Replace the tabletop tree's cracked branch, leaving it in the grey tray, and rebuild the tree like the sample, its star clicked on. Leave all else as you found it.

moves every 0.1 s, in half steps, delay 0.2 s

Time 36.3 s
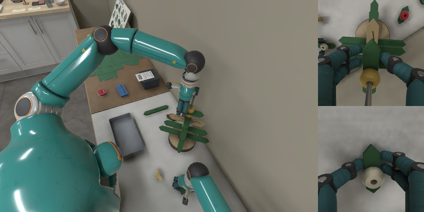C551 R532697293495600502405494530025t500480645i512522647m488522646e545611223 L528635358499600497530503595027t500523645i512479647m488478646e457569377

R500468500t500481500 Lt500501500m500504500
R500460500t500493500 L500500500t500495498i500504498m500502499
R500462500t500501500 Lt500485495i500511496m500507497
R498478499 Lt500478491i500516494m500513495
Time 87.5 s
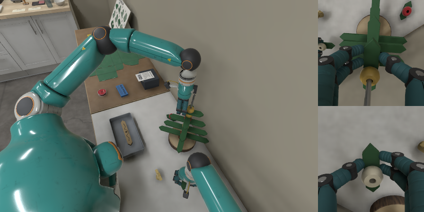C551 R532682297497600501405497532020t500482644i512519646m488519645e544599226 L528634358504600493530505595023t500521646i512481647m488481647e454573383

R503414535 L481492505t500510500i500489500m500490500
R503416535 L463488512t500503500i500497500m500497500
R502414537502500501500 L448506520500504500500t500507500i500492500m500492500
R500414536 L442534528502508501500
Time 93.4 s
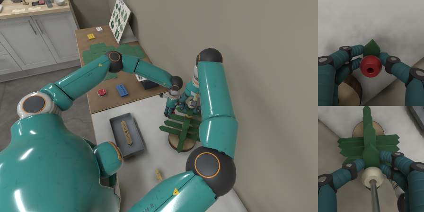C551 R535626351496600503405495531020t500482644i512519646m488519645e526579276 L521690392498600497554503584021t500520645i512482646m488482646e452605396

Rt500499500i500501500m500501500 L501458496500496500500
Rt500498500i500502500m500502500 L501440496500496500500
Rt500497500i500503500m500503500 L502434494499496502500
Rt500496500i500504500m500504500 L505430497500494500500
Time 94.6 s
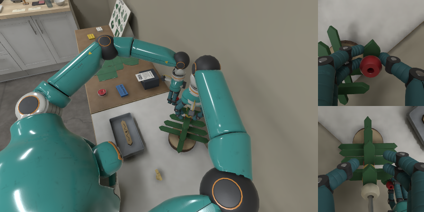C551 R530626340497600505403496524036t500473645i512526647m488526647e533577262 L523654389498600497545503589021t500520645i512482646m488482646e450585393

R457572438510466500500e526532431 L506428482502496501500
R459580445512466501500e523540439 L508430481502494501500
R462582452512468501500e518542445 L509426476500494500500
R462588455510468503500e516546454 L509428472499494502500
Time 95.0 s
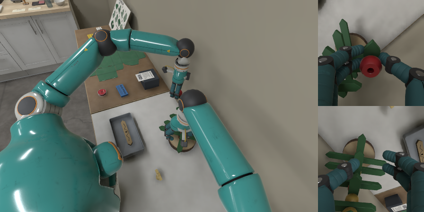C551 R521640325497599513400497500036t500473645i512526647m488526647e539582244 L524638385498600497542503591021t500520645i512482646m488482646e451578390

R462590457510468503500 L509430472500494500500
R465590457510468503500 L512432469500494500500
R468586457512468504500 L511426463500494500500
R469578455512472504500 L511426450500494500500
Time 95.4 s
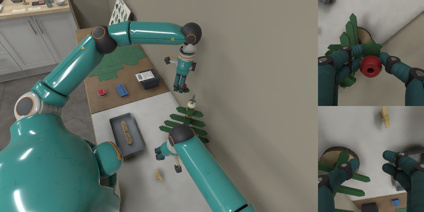C551 R512659315491597520403496475036t500473645i512526647m488526647e543592234 L526622379498600497538503593021t500520645i512482646m488482646e453572383

R473564456509476502500 L513432439500494500500
R484552472504486501500 L516452428500494500500
R493542489502494501500 L517476427500494503500
R500524497 L520500445
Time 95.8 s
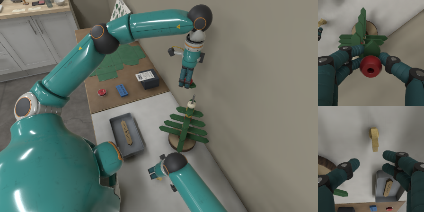C551 R505676306484595526411498454036t500473645i512526647m488526647e544603224 L529605368498600497533503594021t500520645i512482646m488482646e458566373

L522514469500498500500
L513512487
hold
hold
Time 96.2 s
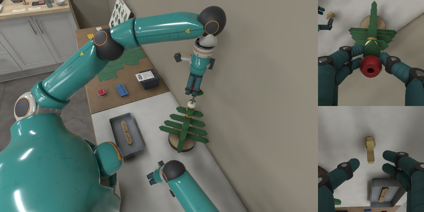C551 R504682304483595526413497451036t500473645i512526647m488526647e544607223 L533604356497600497530503595021t500520645i512482646m488482646e463566364

L502500501
hold
hold
R500518503t500504500i500496500m500496500e501504508 L500506500
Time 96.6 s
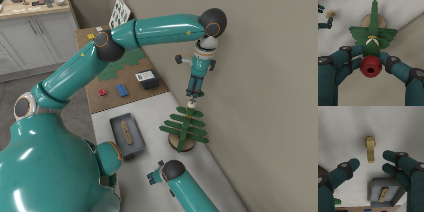C551 R504682304483595526413498452036t500473645i512526647m488526647e544607223 L534604356498600497530503595021t500520645i512482646m488482646e463566363

R499534504500498500500t500505499i500496499m500496499 L500512500
R499534502t500503500i500497500m500497500 L500514503
R498524499t500506499i500495499m500495499 L500512503
R498514499t500512496i500491497m500490497 L500506500
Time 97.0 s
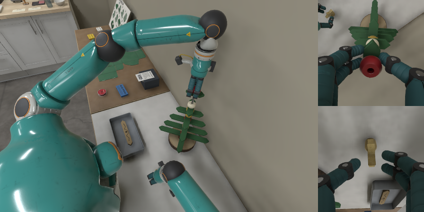C551 R504686304483595526413497451031t500476645i512524647m488523647e545609225 L534605356498600497530503595021t500520645i512482646m488482646e463567364

Rt500499500i500499500m500500501
R500500500i500502501m500503501
hold
Rt500502501i500498501m500496500
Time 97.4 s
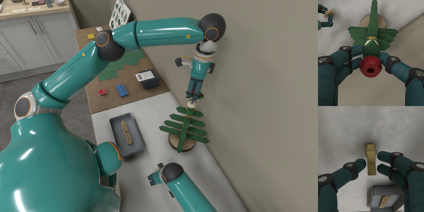C551 R504689304483595526413498451016t500484643i512517645m488517645e545611225 L534607356498600497530503595021t500520645i512482646m488482646e463567365

Rt500503501i500496500m500495500 L498504499
Rt500504501i500495500 L498508499
R499502502t500504500i500495500m500495500 L498514499
Rt500505500i500495500m500495500 L500520500
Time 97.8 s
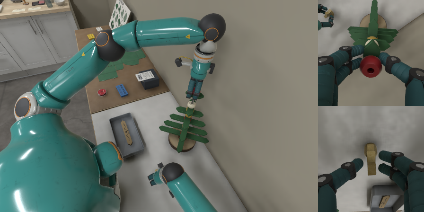C551 R504689304483595526413498451021t500480645i512519647m488518647e545611225 L534607356498600497530503595021t500520645i512482646m488482646e463567365

R498500499t500505500i500495500m500495500 L500530500
Rt500505500i500495500m500495500 L500538500500498500500
Rt500505500i500495500m500495500 L502538501
Rt500504499i500498499m500497499 L502528501e497502508
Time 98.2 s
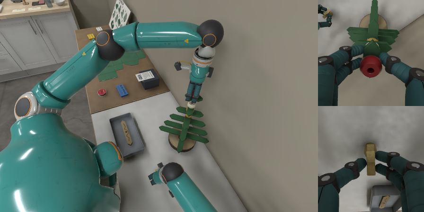C551 R504689304483595526413497451011t500485646i512514647m488513647e545611225 L534612356498600497530503595021t500520645i512482646m488482646e462568367

Rt500511495i500492496m500491496 L500514500
Rt500519490i500486493m500486493 Lt500488496
Rt500521489i500484493m500484492
Rt500521489i500484493m500483492 L500500500
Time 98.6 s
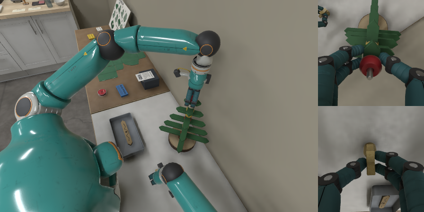C551 R504689304483595526413497451008t500487646i512512647m488511647e545611225 L534618356498600497529503596021t500520645i512482646m488482646e462569369

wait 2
Rt500520490
R500498500
R500486500
R500472500
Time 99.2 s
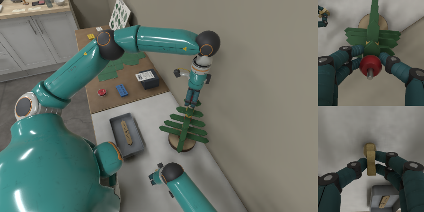C551 R504689304483595526413498451006t500488645i512511646m488511646e545611225 L534618356498600497529503596021t500520645i512482646m488482646e462569369

R500466500
R500468500
R500482500
hold
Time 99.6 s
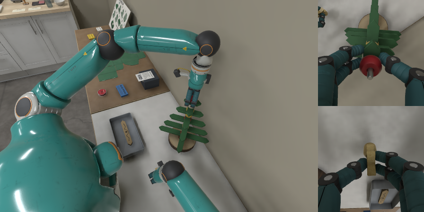C551 R504683304483595526413498451006t500488645i512511646m488511646e545608224 L534618356498600497529503596021t500520645i512482646m488482646e462569369

R500500500
hold
R502496501 Lt500491497i500507498m500506499
R507484508 Lt500497499i500502499m500502499
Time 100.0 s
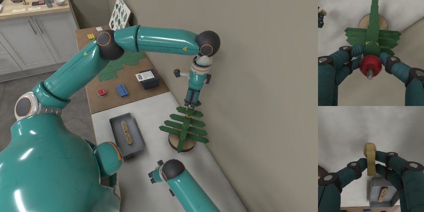C551 R504682304483595526413498451006t500488645i512511646m488511646e545607224 L534618356498600497529503596021t500520645i512482646m488482646e462569369

R512466517 Lt500501500i500499500m500499500
R521442529 Lt500502500i500498500m500498500
R526424538 Lt500503500i500497500m500497500
R531416542497498500500e494454523 Lt500504500i500496500m500496500
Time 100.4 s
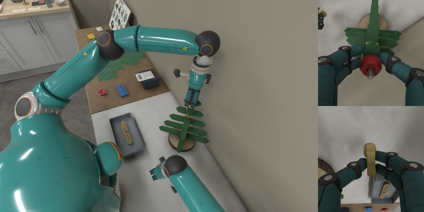C551 R506676307483595526413498451006t500488645i512511646m488511646e545604225 L534618356498600497529503596024t500521645i512480646m488480646e462569369

R531414542e493454528 L497500500t500510500i500490500m500491500
R533412542e493460525 L483492505t500508500m500491500
R533414539e493466525 L464490513i500493500
R532410538500500497500e492464527 L443490524
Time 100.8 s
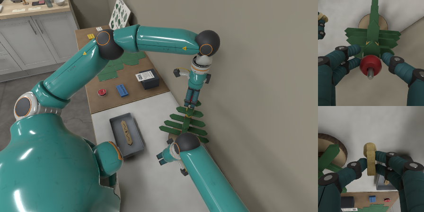C551 R512657316482595525413497450006t500488645i512511646m488511646e543595229 L533618356498600497530503595036t500528645i512474647m488474646e462569369

R530410536e491464531 L424504532t500501500
R530412539e490466535 L413520539
R532410540e487466539 L411524545
R532412538498500499500e484466543 L418528550
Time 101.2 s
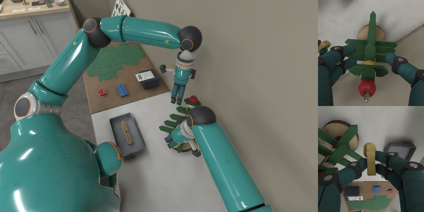C551 R520638324483596524413497450006t500488645i512511646m488511646e542587236 L519618361498600498529503596045t500531645i512469647m488469646e451565380

R532412538e480466548 L426530551
R533412542e478466554 L445522541
R534416544e475466561 L463516527
R534422550498500499500e468468569 L482510514
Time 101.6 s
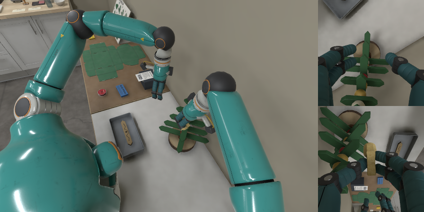C551 R527617333483596523413497450006t500488645i512511646m488511646e538580245 L502623372498600497529503596045t500532645i512469647m488469646e433565393

R534424554e458468579
R528442558
R521456560
R512482553
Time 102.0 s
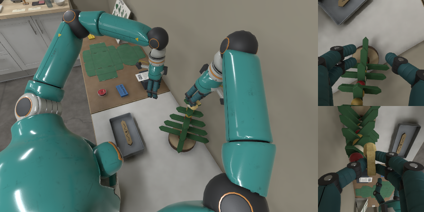C551 R534600344483596522414497450006t500488645i512511646m488511646e531573261 L499625375498600497529503595045t500532645i512469647m488469646e428566397

R502500540
R498506522
R499502507
hold
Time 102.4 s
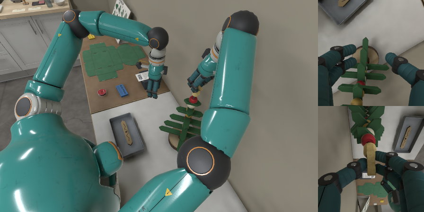C551 R535597354483596522414497450006t500488645i512511646m488511646e521571277 L499625375498600497529503596045t500532645i512469647m488469646e428566396

hold
R502506501504500501500
R502510501506500502500
R500512500505500504500
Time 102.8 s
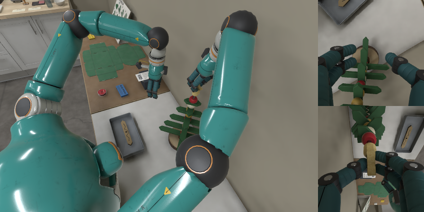C551 R535597355484596523413497450006t500488645i512511646m488511646e521571278 L499625375498600497529503596045t500532645i512469647m488469646e428566396

R500512500
R500508500
hold
hold
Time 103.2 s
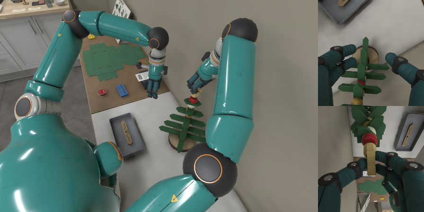C551 R536600355482595526414497450006t500488645i512511646m488511646e524573275 L499625375498600497529503596045t500532645i512469647m488469646e428566396

hold
R500506500
R500512500
R500514500
R500512500
